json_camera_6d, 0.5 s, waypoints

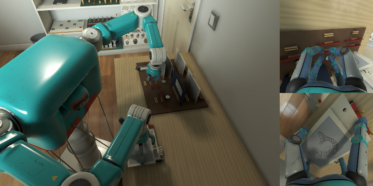R -4 224 765, 0 67 74, 99 -12 11, 112, tips 0 -63 124, 90 0 114, 0 62 124, -84 0 117. L 69 -92 1011, -7 39 92, -81 -56 18, 20, tips 0 17 123, 16 0 123, 0 -16 123, -16 0 123. Base. Camera 1549, 0 -67 -74
{"right": {"position": [-0.004, 0.224, 0.765], "rotation": [-0.163, -0.730, 0.664, 0.987, -0.118, 0.113], "gripper": 0.112, "thumb": [0.000, -0.063, 0.124], "index": [0.090, 0.000, 0.114], "middle": [0.000, 0.062, 0.124], "ring": [-0.084, 0.000, 0.117]}, "left": {"position": [0.069, -0.092, 1.011], "rotation": [-0.588, 0.725, -0.359, -0.806, -0.565, 0.179], "gripper": 0.020, "thumb": [0.000, 0.017, 0.123], "index": [0.016, 0.000, 0.123], "middle": [0.000, -0.016, 0.123], "ring": [-0.016, 0.000, 0.123]}, "base": [0.000, 0.000, 0.000]}

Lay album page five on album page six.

{"right": {"position": [-0.004, 0.225, 0.766], "rotation": [-0.162, -0.730, 0.664, 0.987, -0.116, 0.114], "gripper": 0.097, "thumb": [0.000, -0.060, 0.124], "index": [0.090, 0.000, 0.114], "middle": [0.000, 0.056, 0.125], "ring": [-0.084, 0.000, 0.117]}, "left": {"position": [0.072, -0.081, 1.036], "rotation": [-0.588, 0.728, -0.353, -0.806, -0.563, 0.181], "gripper": 0.021, "thumb": [0.000, 0.017, 0.123], "index": [0.017, 0.000, 0.123], "middle": [0.000, -0.017, 0.123], "ring": [-0.016, 0.000, 0.123]}, "base": [0.000, 0.000, 0.000]}
